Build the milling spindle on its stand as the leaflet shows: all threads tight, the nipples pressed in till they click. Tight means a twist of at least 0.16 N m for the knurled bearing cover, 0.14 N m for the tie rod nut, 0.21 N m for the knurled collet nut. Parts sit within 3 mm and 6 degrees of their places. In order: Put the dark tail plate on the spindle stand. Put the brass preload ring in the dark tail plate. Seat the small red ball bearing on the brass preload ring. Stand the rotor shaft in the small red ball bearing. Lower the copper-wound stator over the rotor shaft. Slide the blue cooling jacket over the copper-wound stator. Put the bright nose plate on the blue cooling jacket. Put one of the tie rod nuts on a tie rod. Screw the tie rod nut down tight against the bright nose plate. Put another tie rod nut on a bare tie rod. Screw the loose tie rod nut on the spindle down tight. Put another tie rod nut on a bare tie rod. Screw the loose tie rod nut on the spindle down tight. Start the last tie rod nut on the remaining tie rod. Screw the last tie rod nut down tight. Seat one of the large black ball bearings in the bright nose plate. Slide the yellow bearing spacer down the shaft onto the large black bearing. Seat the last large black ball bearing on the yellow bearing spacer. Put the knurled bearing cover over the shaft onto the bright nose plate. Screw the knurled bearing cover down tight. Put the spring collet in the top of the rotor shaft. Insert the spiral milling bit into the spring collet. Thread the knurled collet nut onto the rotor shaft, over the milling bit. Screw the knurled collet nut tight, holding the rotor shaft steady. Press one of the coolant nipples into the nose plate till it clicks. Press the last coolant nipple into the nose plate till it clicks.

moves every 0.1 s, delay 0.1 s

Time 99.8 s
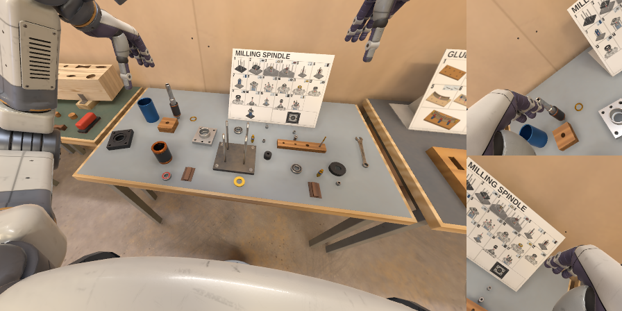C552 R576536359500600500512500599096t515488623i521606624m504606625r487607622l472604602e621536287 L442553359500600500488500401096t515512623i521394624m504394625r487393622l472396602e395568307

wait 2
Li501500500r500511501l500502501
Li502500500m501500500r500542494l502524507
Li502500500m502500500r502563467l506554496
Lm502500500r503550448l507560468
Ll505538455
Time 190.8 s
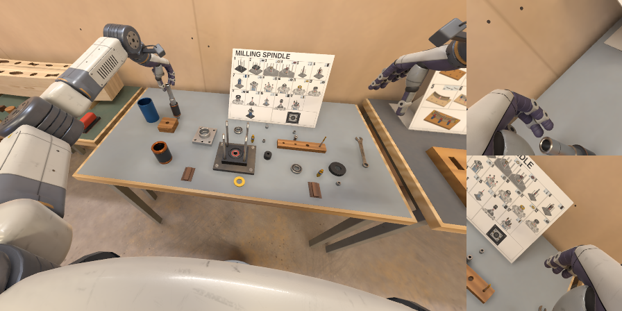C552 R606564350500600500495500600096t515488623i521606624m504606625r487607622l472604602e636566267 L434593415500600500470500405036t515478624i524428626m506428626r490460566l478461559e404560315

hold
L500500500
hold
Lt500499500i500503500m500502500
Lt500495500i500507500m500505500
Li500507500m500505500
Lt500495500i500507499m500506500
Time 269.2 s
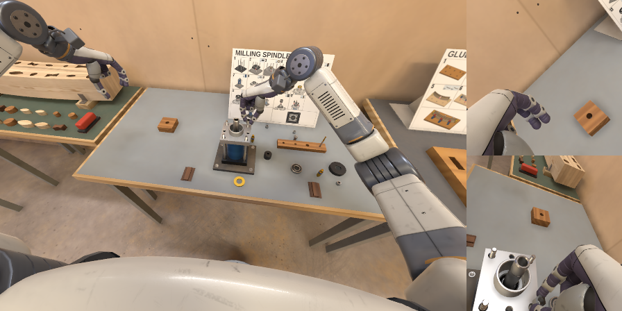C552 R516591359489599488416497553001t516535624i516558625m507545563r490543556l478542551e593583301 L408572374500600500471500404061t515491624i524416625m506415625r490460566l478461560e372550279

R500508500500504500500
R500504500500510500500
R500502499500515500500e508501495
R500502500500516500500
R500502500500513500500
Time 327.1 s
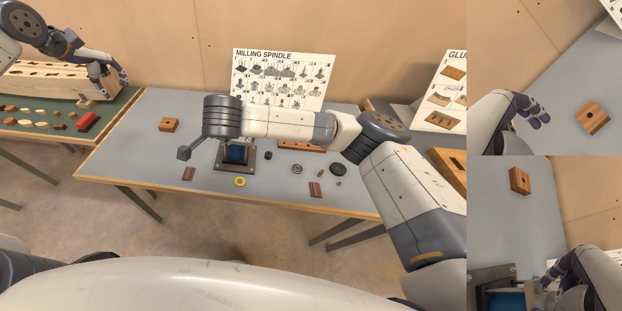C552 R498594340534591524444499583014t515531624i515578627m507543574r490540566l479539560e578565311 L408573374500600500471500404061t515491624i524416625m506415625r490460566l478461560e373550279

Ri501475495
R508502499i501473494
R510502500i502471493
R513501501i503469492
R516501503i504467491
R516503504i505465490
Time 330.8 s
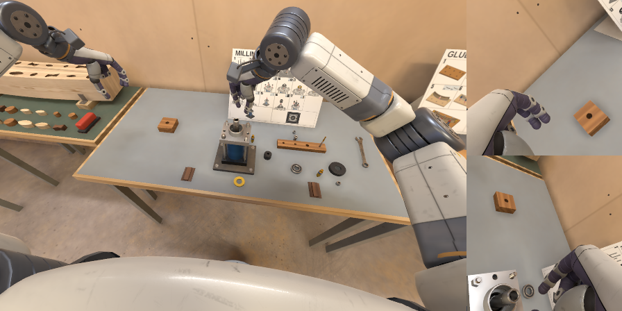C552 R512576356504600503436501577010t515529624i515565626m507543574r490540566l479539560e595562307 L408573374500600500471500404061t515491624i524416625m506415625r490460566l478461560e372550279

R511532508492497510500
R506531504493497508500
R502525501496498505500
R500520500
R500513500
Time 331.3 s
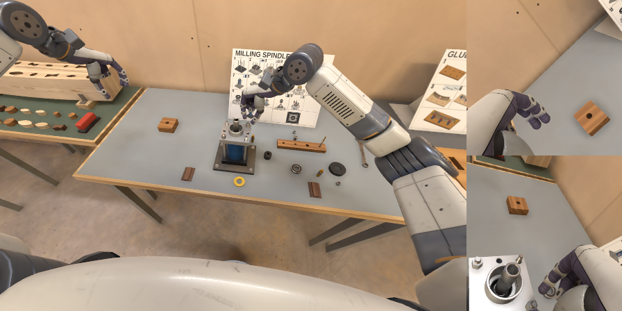C552 R517591359487599488432500573010t515529624i515565626m507543574r490540566l479539560e600574301 L408573374500600500471500404061t515491624i524416625m507415625r490460566l478461560e372550279

R500508500
R500503500500500500500
hold
hold
R504499494t501501500i500498500
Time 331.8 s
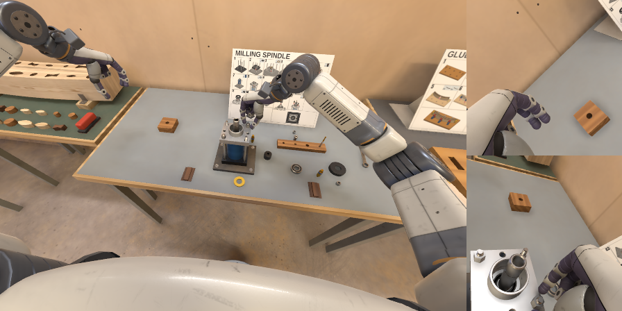C552 R517595359487598488432500573010t515529624i515565626m507543574r490540566l479539560e601577300 L408573374500600500471500404061t515491624i524416625m506415625r490460566l478461560e372550279

R508499490t501505499i501494498m500500499r500500499l500501499
R512500498t500501500i500499500m499500500r500499500l500501500
R510501510i500495499
R498501515i500492499
R480500511e483494512
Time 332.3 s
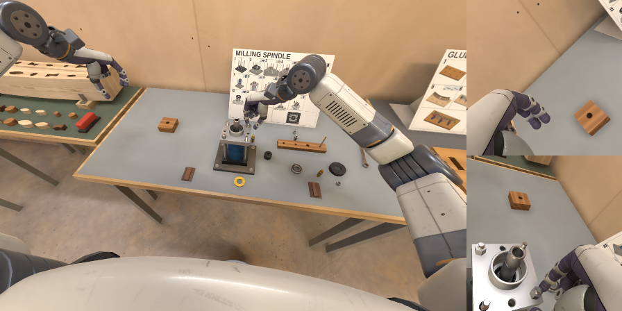C552 R520595359487599488432500573009t515531624i515566626m506543574r490540566l478540559e603577299 L408573374500600500471500404061t515491624i524416625m506415625r490460566l478461560e372550279

R476500499i500499500r500501500
R484499489
R497500487t504506500i500501500
R509500491t504508499l500499500
R517501492t501502500
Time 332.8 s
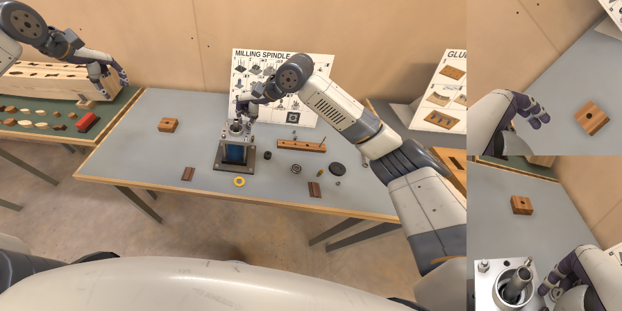C552 R513595358487599488432500573009t514528625i516563626m506543574r490540566l478540560e599576301 L408572374500600500471500404061t515491624i524416625m506415625r490460566l478461560e372550279

R518500491
R514500493
R511501497i500492499m501500500
Ri500487498
R507502500i500483497
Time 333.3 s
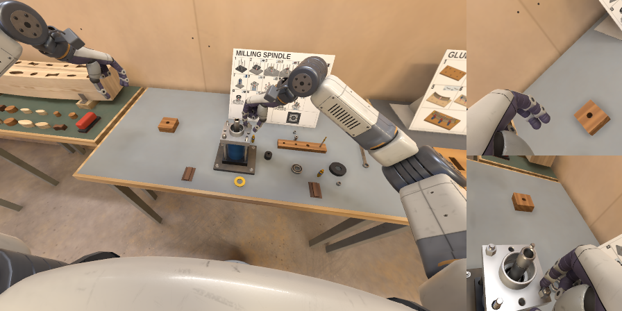C552 R519594355487598489431499573014t516530625i515575627m506544574r490540566l478539560e605577297 L408573374500600500471500404061t515491624i524416625m506415625r490460566l478461560e373550279

Ri500480496
Ri501478495
Ri501476494
R508502500i502474494
R510501500i503473493
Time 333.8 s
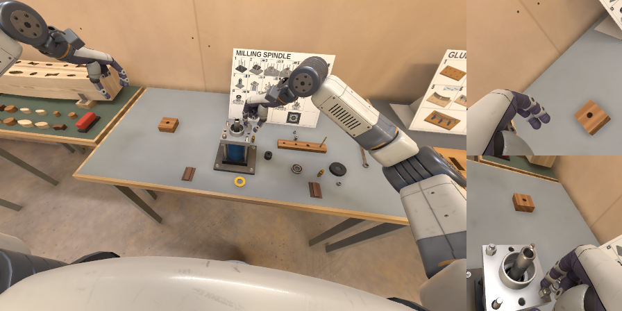C552 R519595355487598489431499572013t515530625i514574627m507544574r490540566l478539560e606577297 L408573374500600500471500404061t515491624i524416625m506415625r490460566l478461560e373550279

R511501500i504472492
R513501502i504470491
R515501505i504468490
R516501508i504466489
R510502512i505465488
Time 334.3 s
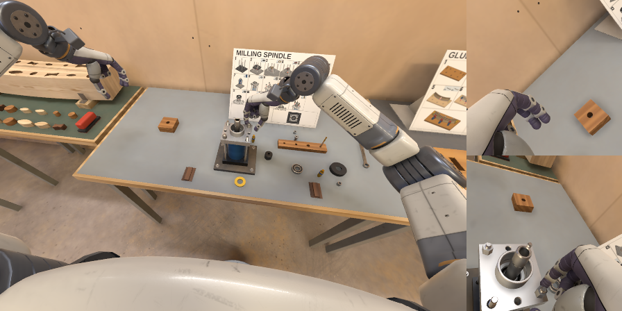C552 R521594356486598488431499572013t515530625i515573627m507544574r490540566l478539560e606577297 L408573374500600500471500404061t515491624i524416625m506415625r490460566l478461560e373550279

R499501511i506470488
R487499507i498509504
R483500500i496520509
R489500497i496520508
Ri497519507
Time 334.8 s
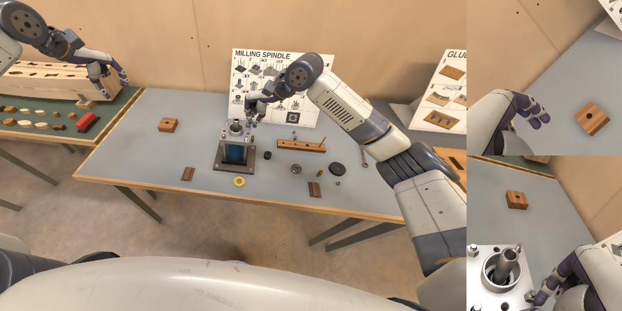C552 R519595360488599488432500573000t515530625i518546619m507544574r490540566l478539560e602576300 L408573374500600500471500404061t515491624i524416625m506415625r490460566l478461560e372550279

R493501497i497522507
Ri496523506
R492502500i496525506
R497502501i496528506
R503503501i497521503
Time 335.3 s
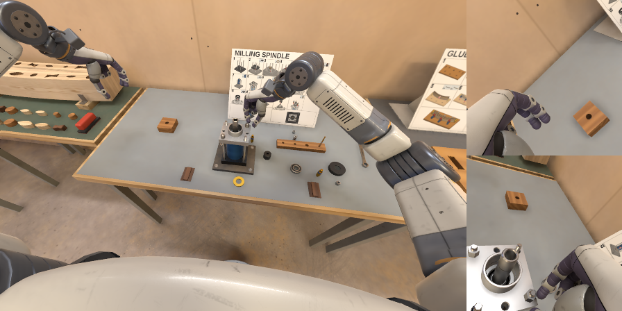C552 R518595360487598488432500573009t515531625i515566626m507544574r490540566l478539560e601576300 L408572374500600500471500404061t515491624i524416625m507415625r490460566l478461560e372550279

R510500505i501496499
R509500506i502488499
R503500506i501489499
R497500503i500494499
R490499496
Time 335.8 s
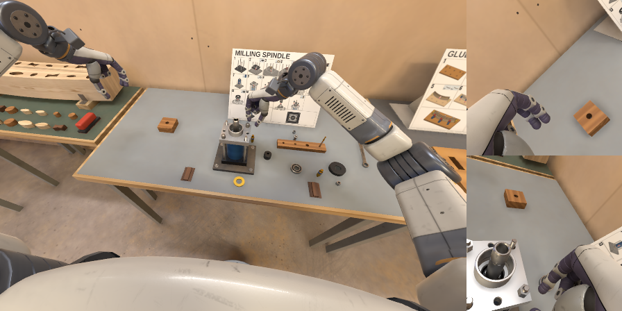C552 R521595362487598488432500573009t515530625i515565626m507544574r490540566l478539560e602576299 L408572374500600500471500404061t515491624i524416625m507415625r490460566l478461560e372550279

R488500490
R491500492
hold
hold
hold
R503500492
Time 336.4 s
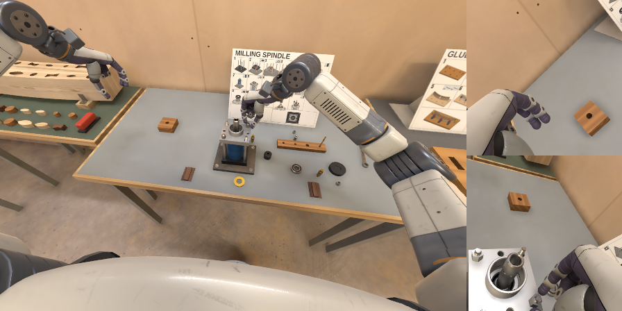C552 R517595360487599488432500573008t515530625i515563626m507544574r490540566l478539560e601576300 L408572374500600500471500404061t515491624i524416625m506415625r490460566l478461560e372550279

R506500487
R510500497
R509501510i501494499
R497501515i501491498
R480500511
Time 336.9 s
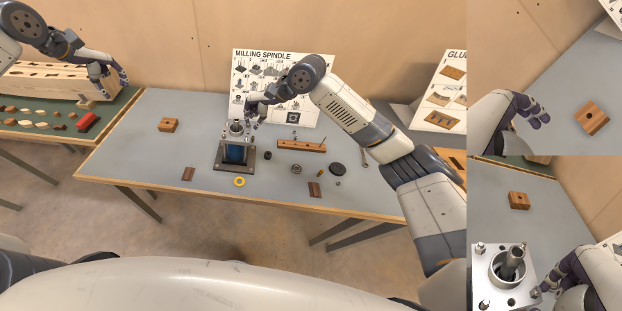C552 R520595359487599488432500573009t515530625i515566626m507544574r490540566l478539560e603577299 L408572374500600500471500404061t515491624i524416625m506415625r490460566l478461560e372550279

R476500499i500499500
R483500489i500501501e497498502
R497500487t503507499
R509499491t503508499i500501500
R518500492t501502500
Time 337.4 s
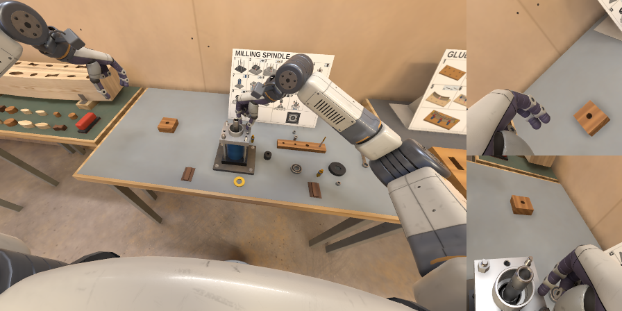C552 R513595358487599489432500573009t515529625i515563626m507544574r490540566l478539560e599576301 L408573374500600500471500404061t515491624i524416625m507415625r490460566l478461560e372550279

R519500490
R515501492
R511501496t499499500i500491499
R508502499i500485498
R507502500i501481497
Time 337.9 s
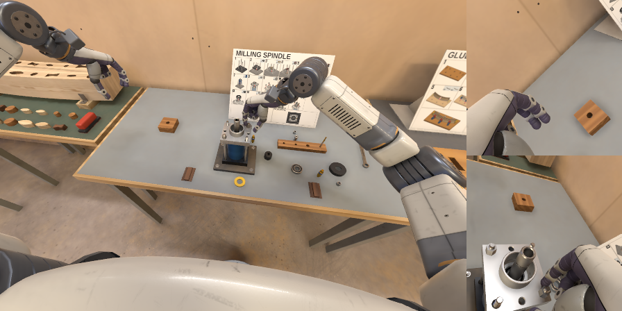C552 R520595355487598489431499573014t515531625i515577627m507544574r490540566l478539560e606577297 L408573374500600500471500404061t515491624i524416625m506415625r490460566l478461560e373550279

Ri502477496
Ri502475495
Ri502473494
R509502500i503471493
R511502501i504469492
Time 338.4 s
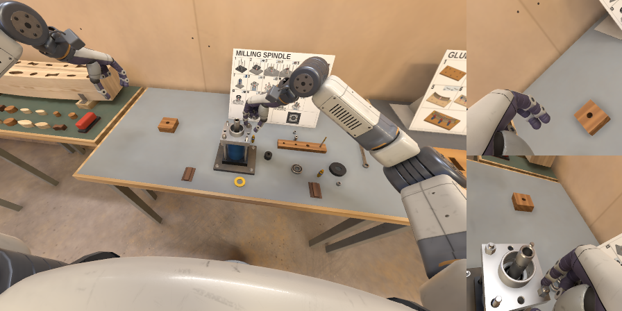C552 R520595355487598489431499573014t515530625i514576627m507544574r490540566l478539560e606577297 L408573374500600500471500404061t515491624i524416625m506415625r490460566l478461560e373550279

R514501504i504467491
R515501506i504465489
R514501507i505463488
R505500507i501492497
R495500512i497515507
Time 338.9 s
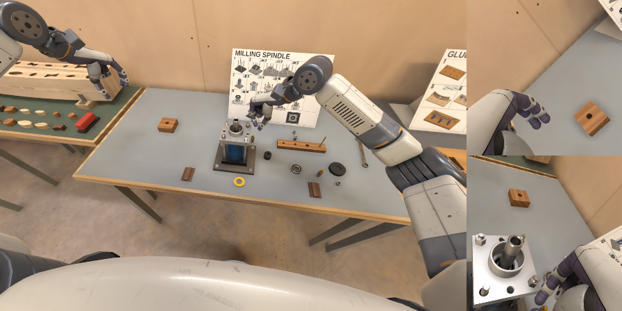C552 R523595358487598488432500573000t515530625i519543618m507543574r490540566l478539560e606576297 L408573374500600500471500404061t515491624i524416625m506415625r490460566l478461560e372550279

R488501513i496520508
R484501504i497515505
R484499495
R489499493
Ri500501500
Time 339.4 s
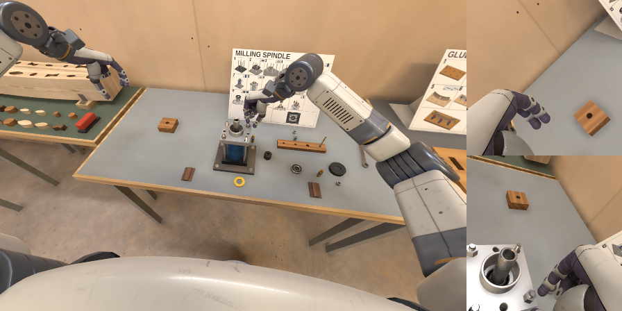C552 R518595360487598488432500573007t515530625i515562625m507544574r490540566l478539560e601576300 L408573374500600500471500404061t515491624i524416625m506415625r490460566l478461560e372550279

hold
hold
R501496500t501498500i500503500
R501490500
R500480500
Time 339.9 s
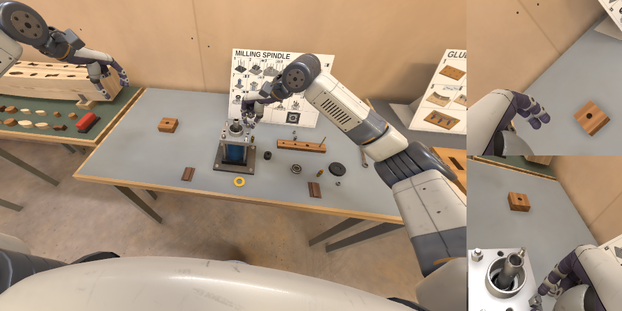C552 R517595360487598488432500573008t515530625i515563625m507544574r490540566l478539560e601576300 L408573374500600500471500404061t515491624i524416625m506415625r490460566l478461560e372550279

R500474501t500499500
R501474501
R501479501
R500487500
hold
